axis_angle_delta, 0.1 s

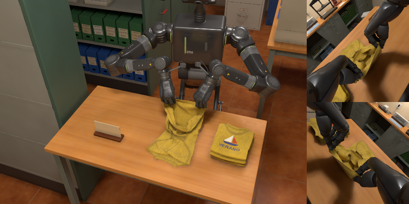R 374 -91 132, -21 11 -97, 95 24 -18, 0, tips 15 43 125, 23 51 126, 8 51 126, -13 47 122, -28 49 110. L 387 51 147, -24 -3 -97, -83 52 19, 0, tips 12 -47 124, 22 -48 125, 3 -53 127, -12 -47 121, -28 -49 110. Base. Camera 1717 157 1260, -75 -20 -64, -22 98 -5

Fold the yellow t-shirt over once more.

right position: -1.9 0.4 -1.6; rotation: -0.39 0.44 0.81 2.5; thumb: 0.7 4.4 -2.8; index: -0.5 -2.7 -1.4; middle: -0.3 -1.4 -0.7; ring: 0.0 0.0 0.0; little: 0.0 0.0 0.0
left position: -2.3 0.4 -2.0; rotation: 0.49 0.50 -0.71 2.1; thumb: 0.5 -1.9 -0.8; index: -0.3 1.0 -0.5; middle: 0.1 1.0 -0.5; ring: 0.0 0.0 0.0; little: 0.0 0.0 0.0
